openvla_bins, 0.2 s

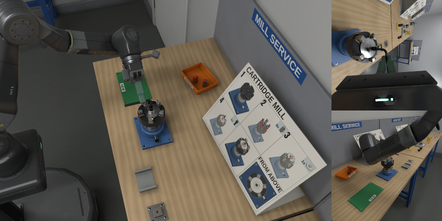R -81 -37 1054, 25 96 -9, 15 -13 -98, 5. Camera 1025, 0 -59 -80

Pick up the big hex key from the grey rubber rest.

128 130 130 128 128 128 0
